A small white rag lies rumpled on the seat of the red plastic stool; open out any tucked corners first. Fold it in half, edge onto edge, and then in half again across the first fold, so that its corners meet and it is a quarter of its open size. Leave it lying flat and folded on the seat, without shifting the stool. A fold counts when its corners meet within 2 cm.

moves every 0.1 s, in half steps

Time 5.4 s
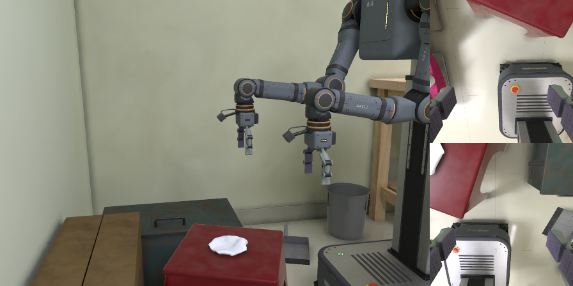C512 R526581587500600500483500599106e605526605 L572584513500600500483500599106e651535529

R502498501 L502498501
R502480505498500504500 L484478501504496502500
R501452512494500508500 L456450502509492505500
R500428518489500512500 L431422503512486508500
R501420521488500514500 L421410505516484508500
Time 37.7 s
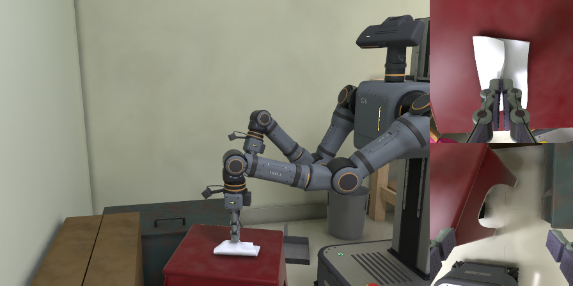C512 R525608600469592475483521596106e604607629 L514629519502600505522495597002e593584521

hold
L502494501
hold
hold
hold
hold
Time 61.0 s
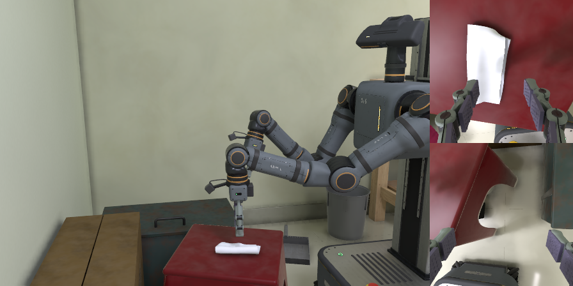C512 R525608600469592475483521596106e604607629 L518626528502600500495500600057e596586529

L515482501510440503500
L515486501510438503510
L513486500511438501500
L513488500511438501511
L512488499511440501500
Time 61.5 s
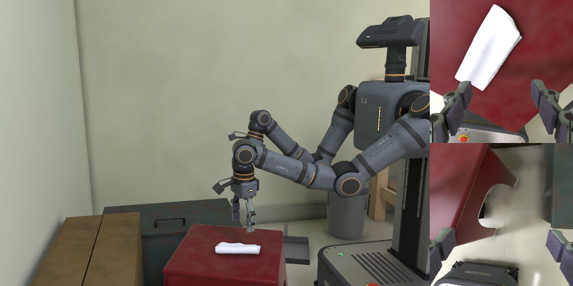C512 R525608600469592475483521596106e604607629 L520623528498600508450492586077e599590528

L512488499513440502511
L512488499513440500500
L512488499514438498511
L513490500514438498500
L513488500515440497511
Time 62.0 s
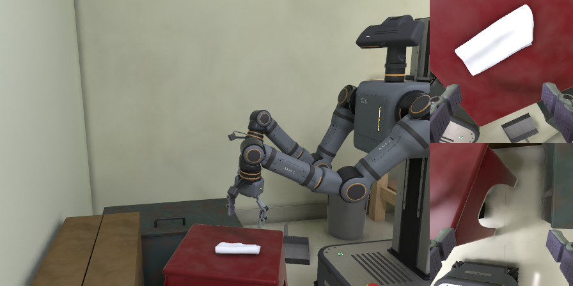C512 R525608600469592475483521596106e604607629 L522621528493599515419486556096e603594527

L513490500516440495500
L510490498516444495500
L507494499511460496500
hold
L502496501
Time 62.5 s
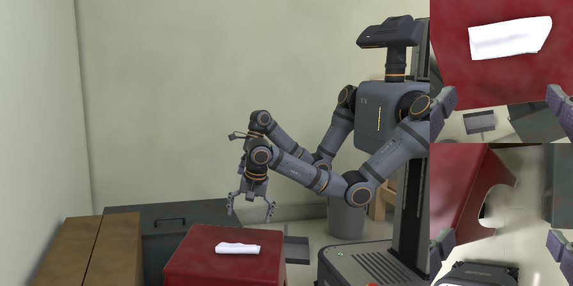C512 R525608600469592475483521596106e604607629 L525619528488597521403484518104e605596525

hold
hold
hold
L507510490496500498481
L514524482491500495461
L520534474488498494500
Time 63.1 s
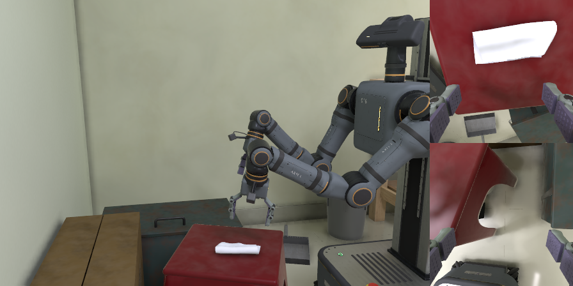C512 R525608600469592475483521596106e604607628 L526622526490598519403486518092e606597525

L520534474486498493460
L520534474486498493460
L517534475486500493460
L517542475487500491472
L515546479488500494500
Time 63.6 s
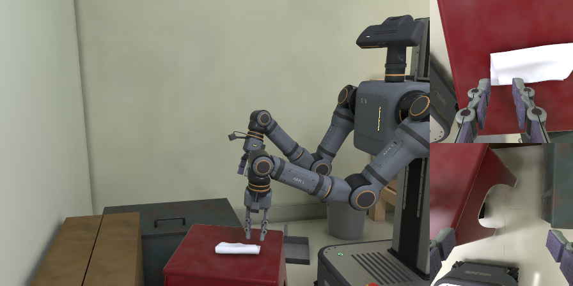C512 R525608600469592475483521596106e604607628 L530631521496600508402494518029e609599526

L513546484
L506540492
L504536497498500499500
L500532500500500500492
L497520501500500500500
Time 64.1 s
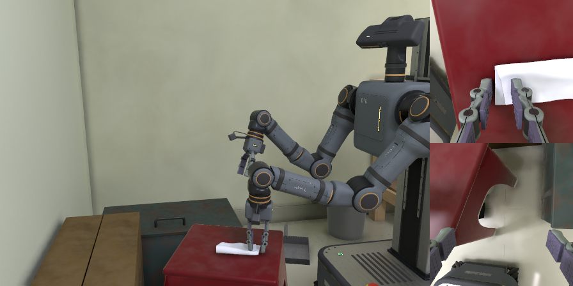C512 R525608600469592475483521596106e604607628 L530638519496600506402495518021e611600525

L497512501500500500490
L497512501
L495512502499500497492
L495512502
L495512502
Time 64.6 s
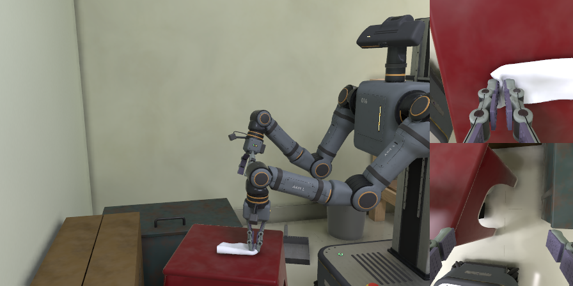C512 R526608600469592475483521596106e604607628 L529639519496600505402495518007e610600525

L495512502501500498495
L492512503
hold
hold
hold
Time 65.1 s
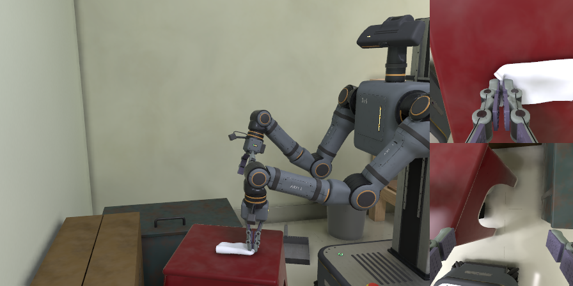C512 R526608600469592475483521596106e604607628 L527639520496600505402496518002e608599525

L495486502502500505500
L485462503503500513500
L470444507
L458440508500500504500
L443452511498500490500
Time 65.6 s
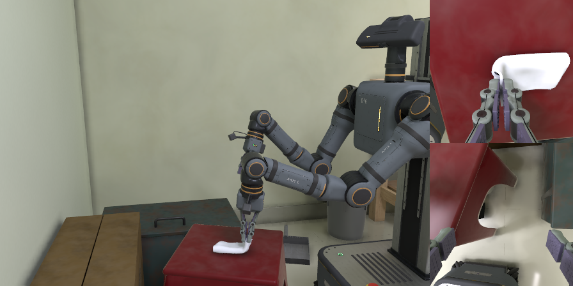C512 R525608600469592475483521596106e604607628 L522630521492600506402491518002e605596525

L438468511498500481500
L453480508497500483500
hold
hold
hold
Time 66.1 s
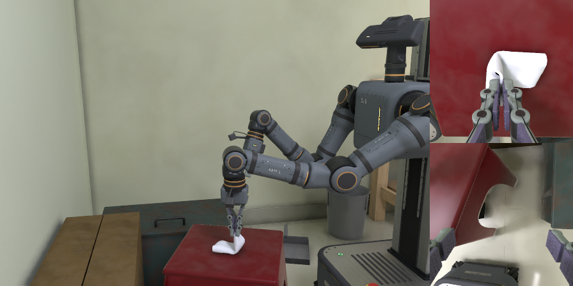C512 R525608600469592475483521596106e604607628 L514627522501600505402500518002e594584523

hold
L524508497502500510500
L547518492503500517500
L564528490503500521500
L559532490503500517500
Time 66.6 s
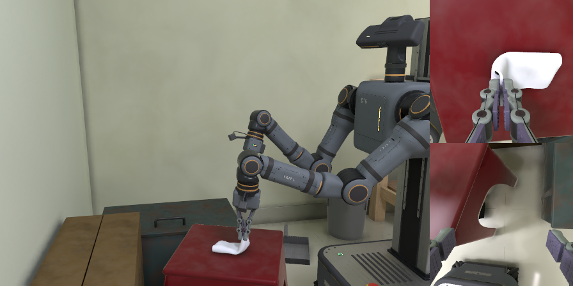C512 R525608600469592475483521596106e604607629 L522630521491599506402490518002e603594525

L547536490504500511500
L535538493504500505510
L522526496502500501509
hold
L504500500500500500500
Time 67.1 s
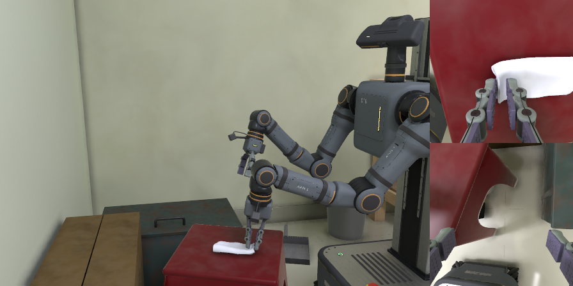C512 R525608600469592475483521596106e604607628 L527636520487599508403486518011e612601525

L502498501500500500510
hold
L501496498
hold
hold
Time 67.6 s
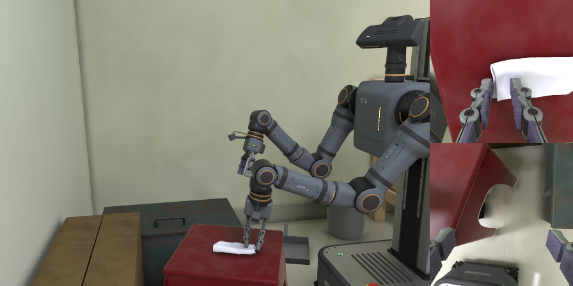C512 R525608600469592475483521596106e604607628 L527636520488599508403486518022e612601525

hold
L502494501
L502472501500502500500
L504448502500508500510
L502442501498526504500
L502456501495546504519
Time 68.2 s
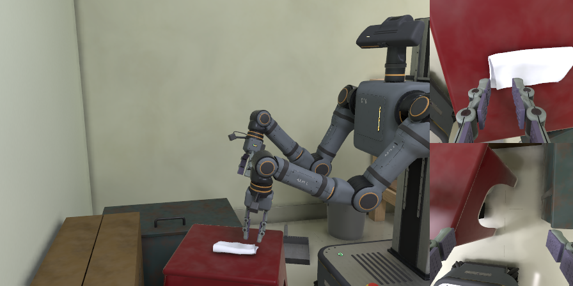C512 R525608600469592475483521596106e604607628 L528629520487599508404486523028e611600526

L497472501493560505500
L497480501493566505513
L497484501493566505500
L499484502493566505514
L499486502493566505500
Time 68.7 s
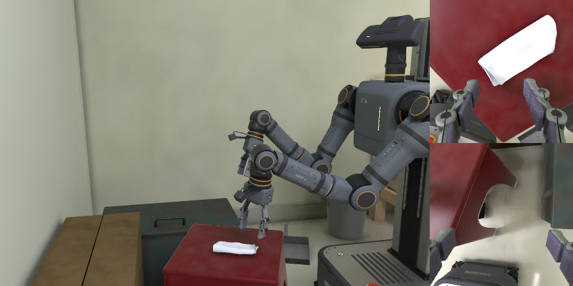C512 R525608600469592475483521596106e604607628 L527624520487599509430485570061e609599525

L498486504493566505514
L497488501493566505500
L497488501493566505515
L497490501495566506500
L496490503494566508514
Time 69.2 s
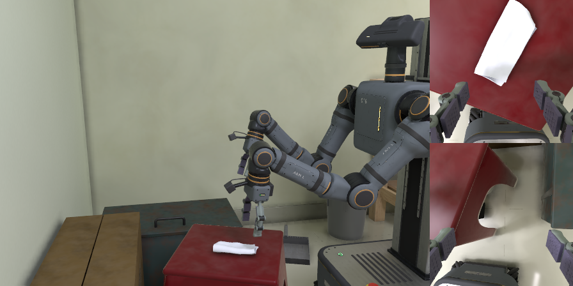C512 R525608600469592475483521596106e604607628 L526622521488599511475487596082e607598525

L496490503494566508500
L498490504494562508500
L499492502495542504500
hold
hold
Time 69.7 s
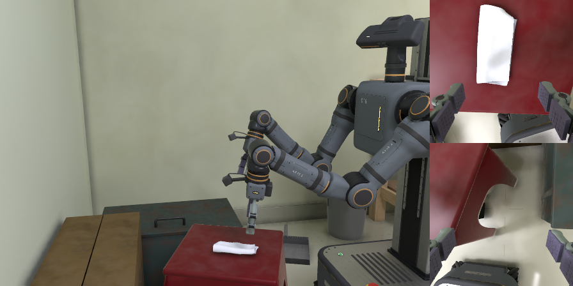C512 R525608600469592475483521596106e604607628 L525621521488599511509490599090e606597525

L503498499500500500500
hold
R499500497500496500500
R489506478499480502500
R476514459499460502500
R468520443498446504500
R466522440497442505500
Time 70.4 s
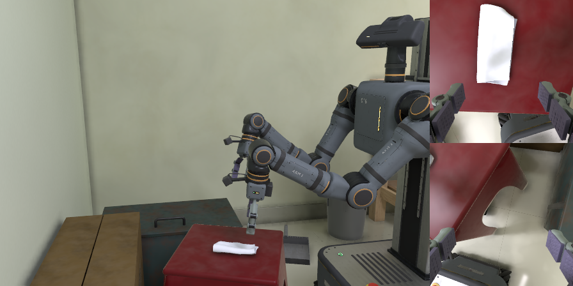C512 R521611593476592468461521590106e601606625 L526621521488599511509490599090e606597525

R466522440495442509500
R466520440493440510500
R466522440492442512500
R466522440491442513500
R464522439489444517500
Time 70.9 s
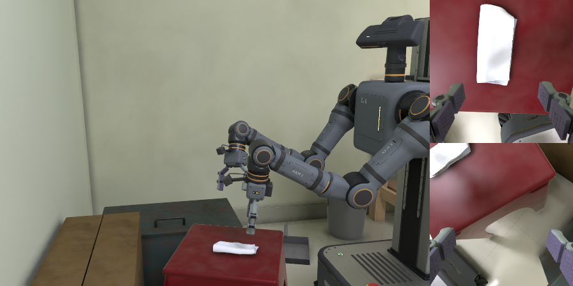C512 R513616580487588455424521562106e594601618 L526621521488599511509490599090e606597525

R465522442488444519500
R466522440486444518500
R466524443486446520500
R468524443485448521500
R467524445486448524500
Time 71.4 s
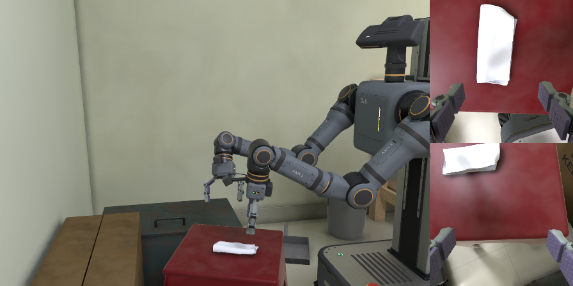C512 R505622567498582442403513522106e585594614 L526621521488599511509490599090e606597525

R469524446485448526500
R471524452485452526500
R481516468488468519500
hold
hold
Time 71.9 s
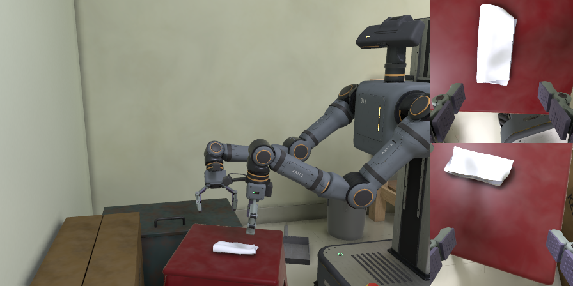C512 R500626559504576436400501495106e578585612 L526621521488599511509490599090e606597525

hold
hold
R502498501499500502500 L503504499504476497490
L505510498505452496480
L508514497507434495500
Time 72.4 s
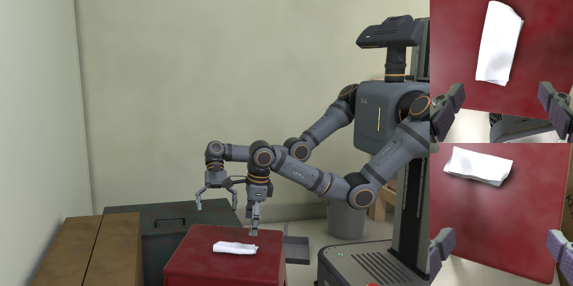C512 R500626559503576435400500495106e578586612 L526622521488599511491488599087e607597525

L511514496507430495471
L511514496510430494500
L509516496510430494480
L508514497510432494500
L508516497509432496485
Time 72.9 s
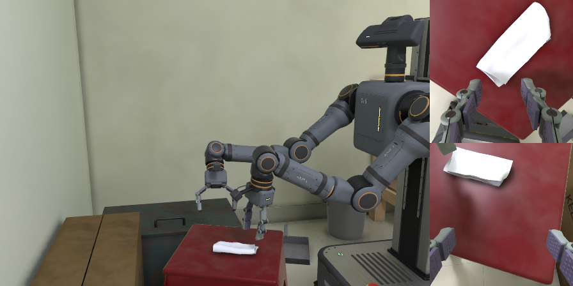C512 R500626559503576435400500495106e578586612 L528626520487599511441483579049e610600525

L511516496510430494500
L509520496510430494485
L509524496510430494500
L508530497507434495492
L508534497506448496500
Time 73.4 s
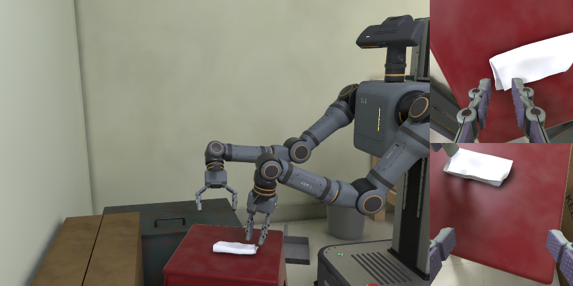C512 R500626559503576435400500495106e578586612 L529632519485598510409483537027e613602525

L505538498504464497500
L504542500503482499500
L500538500502492501493
L497524501
L496512500500500500492
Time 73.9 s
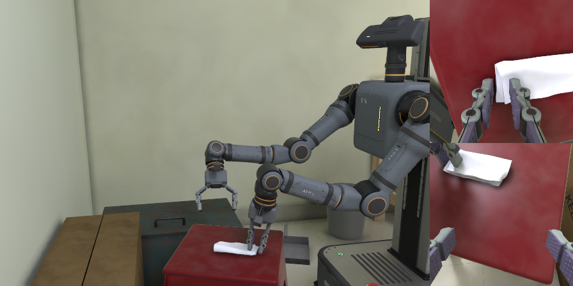C512 R500626559503576435400499495106e578586612 L530639519485598510405483525019e616604524

L495508502
L492506503500500500492
L492508503500500500500
L492508503501500498495
L493508501
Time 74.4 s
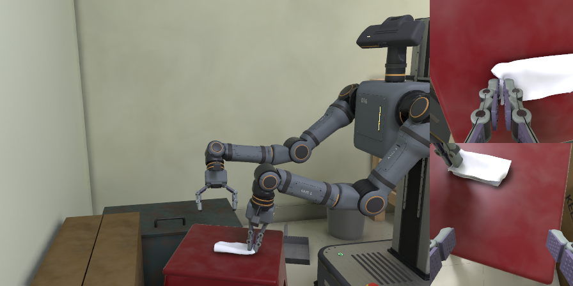C512 R500626559503576435400499495106e578586612 L528639520485598510405483525004e615603524

L493508501
hold
L499508502
L501508503498502499490
hold
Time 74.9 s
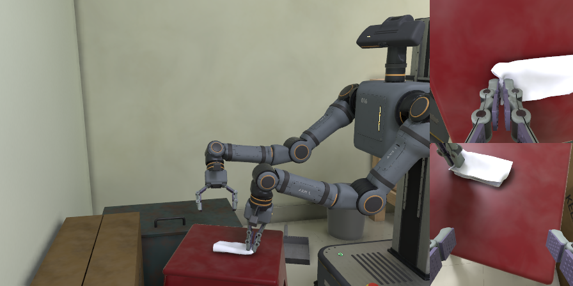C512 R500626559503576435400500495106e578586612 L527639520485598510405483526004e613602524

hold
L492484503
L481460506500500496500
L466444510497500492500
L456440511496500487500
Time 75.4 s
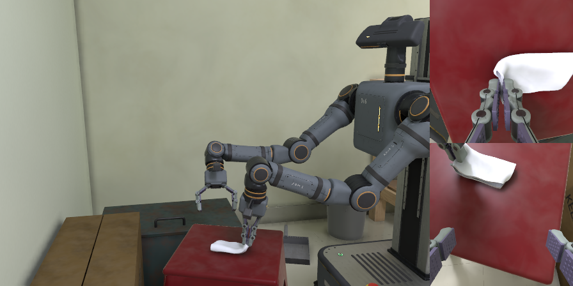C512 R500626559503576435400500495106e578586612 L523633521489599509404487526003e609599525

L444452514495500479500
L438466516494500477500
L454480510496500482500
hold
L497494501
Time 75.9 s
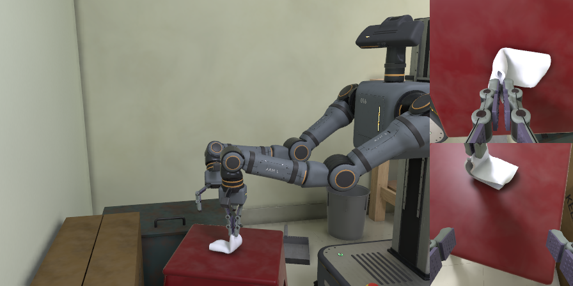C512 R500626559503576435400500495106e578586612 L513627523502600506403500526003e593582523

hold
hold
R500498513 L480494503493508496500
R501498525 L461488507488514494500
R500498536 L446484513485516495500
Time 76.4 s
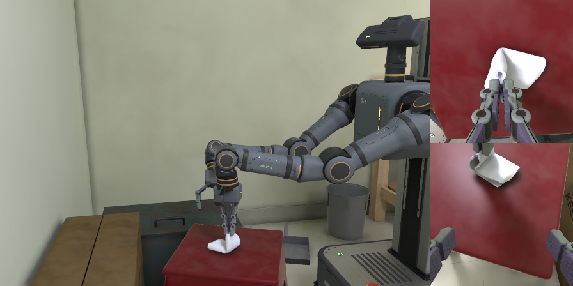C512 R500626562503576435400499495106e578586613 L509627524505600501405504531003e589577523

R501500538 L450488515487512503500
R501498538 L455492518492508512500
R500498536 L462498517496504516500
R502498523 L476500512500502513500
R501498512
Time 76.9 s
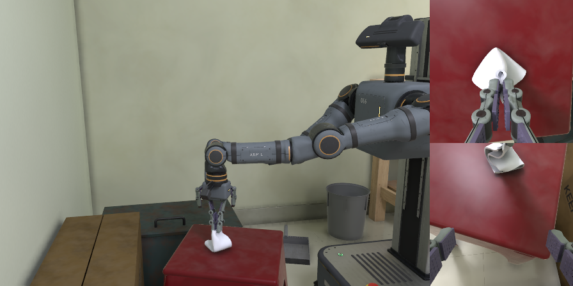C512 R500627569503576435400499495106e579588617 L500626527499600496406500535003e581558524

hold
hold
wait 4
R504496497
hold
hold
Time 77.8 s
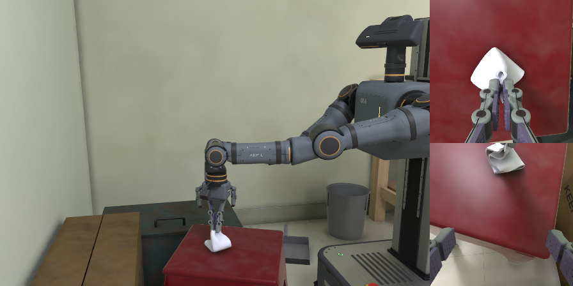C512 R500626569503576435400500495106e579588618 L499626527498600497406499535003e582559524

hold
L504506502499514502500
L504514505498528504500
L503518508498538504500
L503514508499538502500
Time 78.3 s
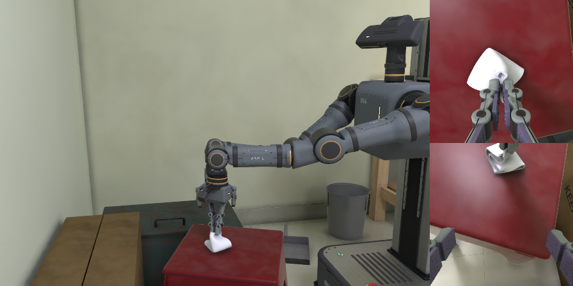C512 R500626569503576435400500495106e579588618 L499629528496600496413498549003e583562524

L502506505497528501500
hold
hold
L505496498
hold
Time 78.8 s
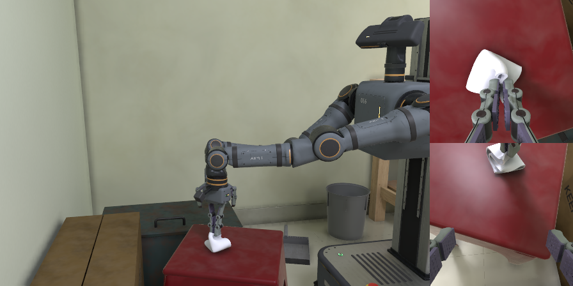C512 R500626569503576435400500495106e579588618 L499630529495600496418499557003e582560525

hold
hold
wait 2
L506500501500514500500
L508502502500528500500
L509502505498538499500
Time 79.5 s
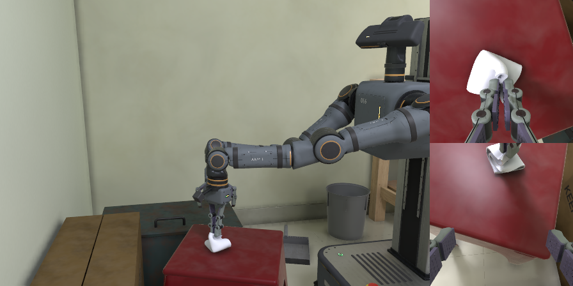C512 R500626569503576435400500495106e579588618 L499630529495600496422499562003e583562525

L509502505498540499500
L509502505499540497500
L508504502499538497500
L506506501498534499500
L506510501498528499500
